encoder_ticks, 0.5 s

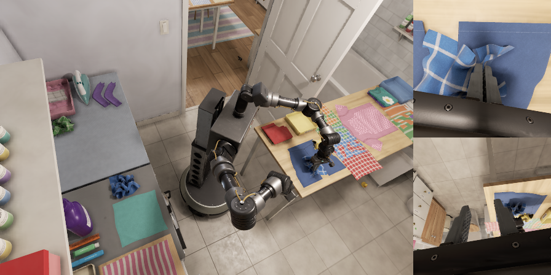R joints 135 50 -117 133 -53 8 122, 467 -219 1070, 35 36 -87, -81 58 -8, 38. L joints 90 23 -100 73 -67 3 90, 648 177 847, 15 -18 -97, -77 -64 0, 2. Torso joints 680. Base. Camera 182 -870 2238, -18 53 -83, 89 45 9
3587,2618,722,3563,1443,2142,3431,38,3077,2308,908,2877,1282,2085,3077,2,680,0,0,2048

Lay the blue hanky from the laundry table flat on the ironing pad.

3588,2618,722,3563,1443,2143,3432,38,3224,2351,900,2989,1244,2138,3160,3,679,0,0,2048
